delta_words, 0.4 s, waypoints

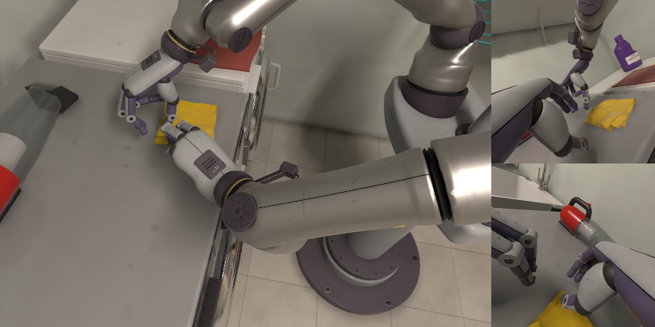R -158 516 437, 0 98 -19, -96 -6 -29, 32, tips 17 26 137, 25 75 138, 6 75 138, -11 30 88. L -77 503 359, -35 78 52, 63 61 -48, 60, tips 16 -14 137, 26 -90 138, 6 -90 138, -11 -31 88. Camera 574, 4 83 56, 100 -5 0

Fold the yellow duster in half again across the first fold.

R left 11 down 6 near 8 tipnear 5 ccw 7 tipleft 1 close 10t500508499i500495499m500495499r500499495 L right 24 down 9 away 28 ccw 6 tipright 16 close 1t500499500i500500500m500500500r500500500
